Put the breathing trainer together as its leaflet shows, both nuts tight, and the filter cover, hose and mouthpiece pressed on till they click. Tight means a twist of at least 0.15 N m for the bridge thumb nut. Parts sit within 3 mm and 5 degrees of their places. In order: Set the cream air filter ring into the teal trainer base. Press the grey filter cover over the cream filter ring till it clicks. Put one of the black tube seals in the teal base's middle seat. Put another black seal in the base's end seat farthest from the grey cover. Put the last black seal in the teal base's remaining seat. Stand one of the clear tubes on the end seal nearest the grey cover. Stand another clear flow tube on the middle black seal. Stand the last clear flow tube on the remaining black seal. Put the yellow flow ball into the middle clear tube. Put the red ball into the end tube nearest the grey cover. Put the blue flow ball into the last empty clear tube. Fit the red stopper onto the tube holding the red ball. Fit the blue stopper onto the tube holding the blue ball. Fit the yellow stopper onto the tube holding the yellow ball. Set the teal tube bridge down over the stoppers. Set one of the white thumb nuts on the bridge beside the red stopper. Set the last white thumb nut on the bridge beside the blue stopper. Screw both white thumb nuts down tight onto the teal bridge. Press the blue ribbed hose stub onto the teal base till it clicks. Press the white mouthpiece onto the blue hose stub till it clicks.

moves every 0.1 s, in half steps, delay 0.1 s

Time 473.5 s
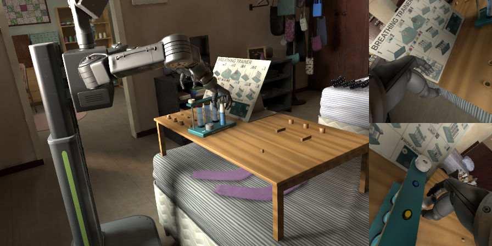C518 R531592581497600495596504528034t513516604i520563605m505563605r492535553l482534548e490520508 L496585674500600500400500508043t512488604i520433605m505433605r492466555l482467550e402530701

R512420460502500499500t500487500i500513500m500513500l500500501e481462459
R517422443r500500501l500500501
R519430437
R518446441502500499500r500499501
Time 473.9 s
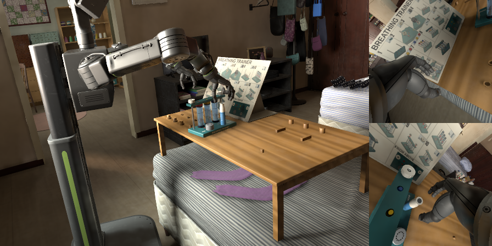C518 R532581577498600496596503528057t513505605i520575606m505575605r492534555l482534549e487515502 L496585674500600500400500508043t512488604i520433605m505433605r492466555l482467550e402530701

R515458450
R512470462l501499501
R508480473
hold
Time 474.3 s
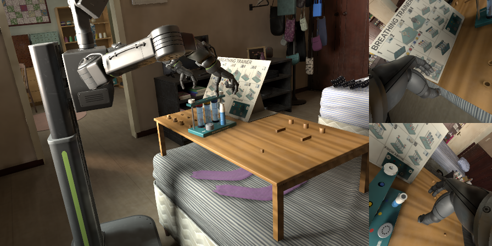C518 R535574569498600497596503528061t513503604i520576606m505576605r492534556l482533549e484513495 L496585674500600500400500508043t512488604i520433605m505433605r492466555l482467550e402530701

R501492490
R499496496
hold
hold
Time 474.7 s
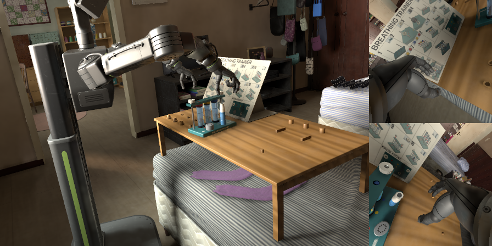C518 R536572567498600497596503528061t513502604i520576606m505576605r492533556l482533550e483513493 L496585674500600500400500508043t512488604i520433605m505433605r492466555l482467550e402530701

hold
hold
hold
hold
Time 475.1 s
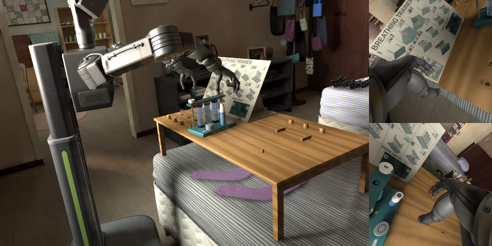C518 R536572567498600497596503528061t513502604i520576606m505576605r492533556l482533550e483513493 L496585674500600500400500508043t512488604i520433605m505433605r492466555l482467550e402530701

hold
hold
hold
hold
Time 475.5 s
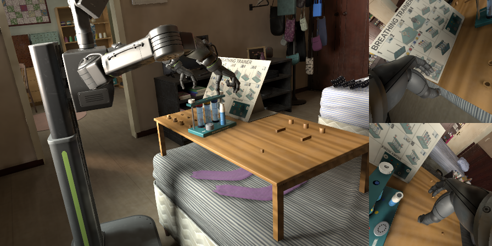C518 R536572567498600497596503528061t513502604i520576606m505576605r492533556l482533550e483513493 L496585674500600500400500508043t512488604i520433605m505433605r492466555l482467550e402530701

done
